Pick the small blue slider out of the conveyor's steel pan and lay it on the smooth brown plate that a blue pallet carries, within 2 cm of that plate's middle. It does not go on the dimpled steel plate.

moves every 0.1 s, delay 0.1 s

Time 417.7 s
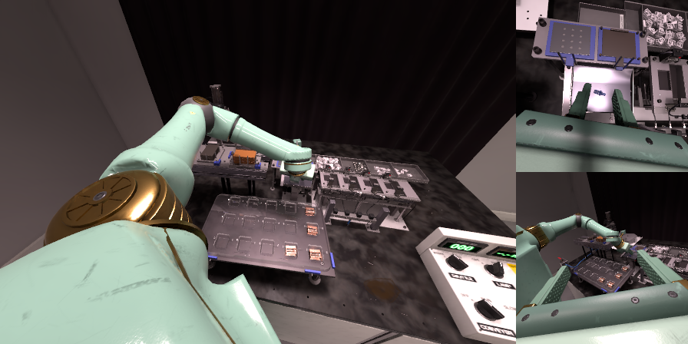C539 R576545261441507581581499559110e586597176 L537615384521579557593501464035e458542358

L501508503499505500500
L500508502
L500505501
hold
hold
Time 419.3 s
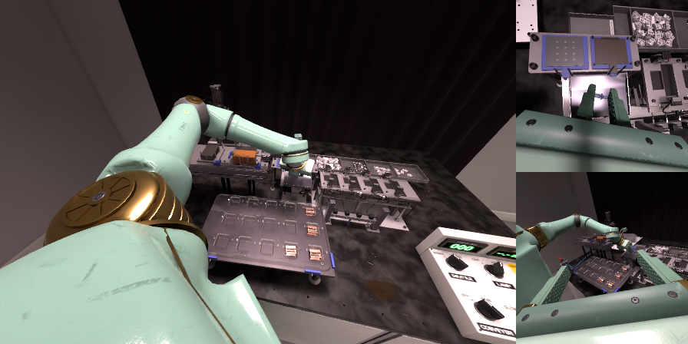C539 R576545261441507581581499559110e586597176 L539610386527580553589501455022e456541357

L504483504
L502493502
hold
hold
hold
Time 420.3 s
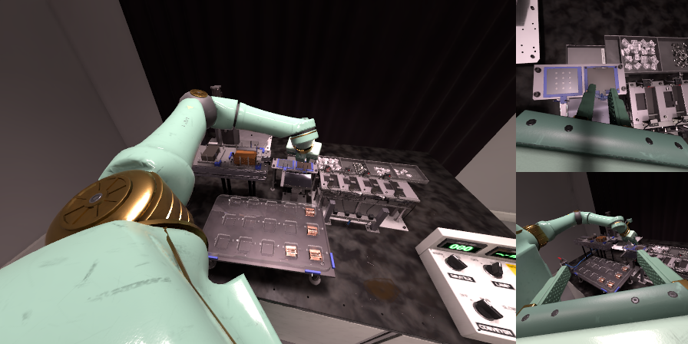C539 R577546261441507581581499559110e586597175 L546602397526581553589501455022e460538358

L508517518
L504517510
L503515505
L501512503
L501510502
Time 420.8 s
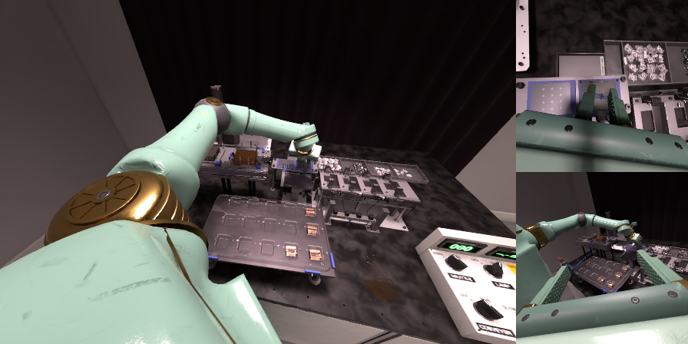C539 R577546261441507581581499559110e586597175 L549610405526581553589501455022e468542358

hold
hold
hold
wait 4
L499499500500500500509
hold
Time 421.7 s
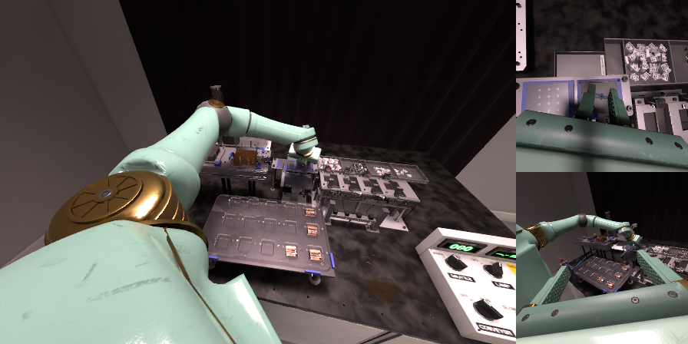C539 R577546261441507581581499559110e586597175 L550612405527580553589501455022e469543358

hold
hold
L499494498
L497484495
L494471489500500500510e489485501
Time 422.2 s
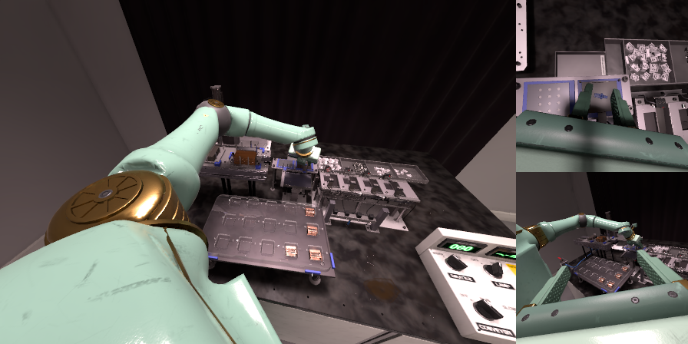C539 R577546261441507581581499559110e586597175 L549612405527580553589501455031e468543357

L492461483e484480500
L489458478500500500535
L487457475
L487464477499500500512
L491474482
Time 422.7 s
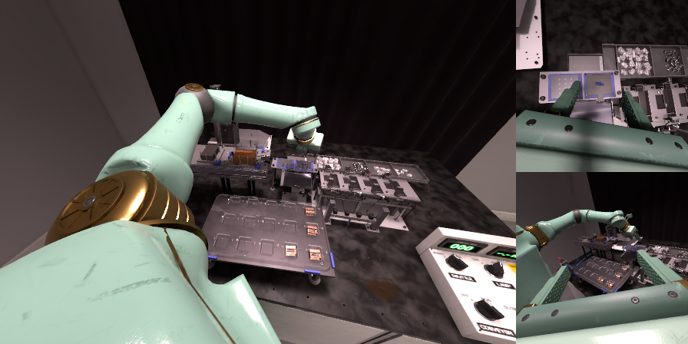C539 R576545261441507581581499559110e586597176 L544591396527580554589500455067e458534357

L495485489
L497494495
hold
hold
L500500500
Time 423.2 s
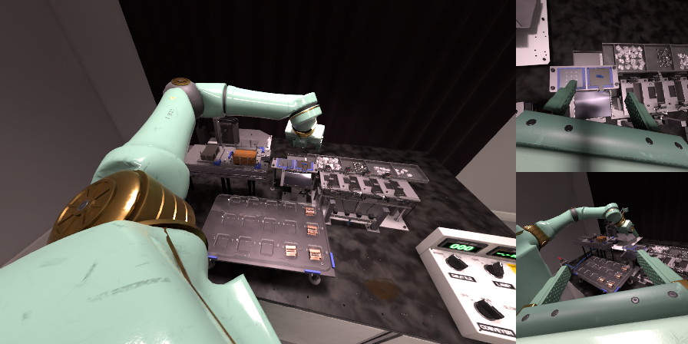C539 R576545261441507581581499559110e586597176 L542584390527580553589500454080e454532356

hold
hold
L500500499
hold
L500500500
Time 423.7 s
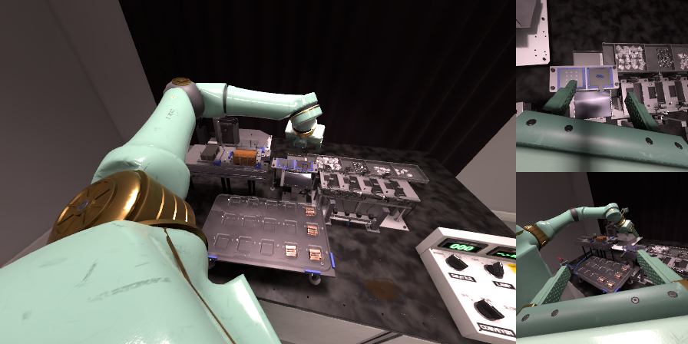C539 R576545261441507581581499559110e586597176 L542584390527580553589500455080e455532356

hold
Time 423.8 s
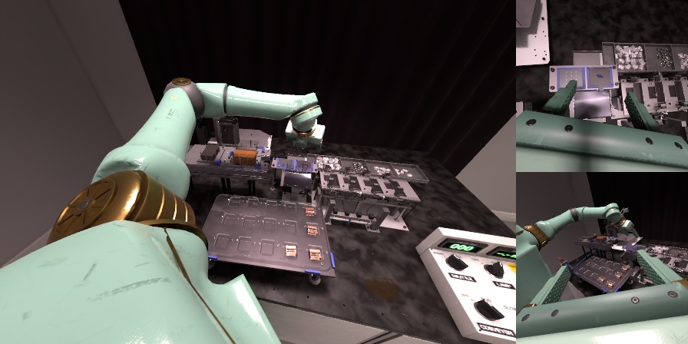C539 R576545261441507581581499559110e586597176 L542584390527580553589500455080e455532356

hold
hold
hold
hold
hold
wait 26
done
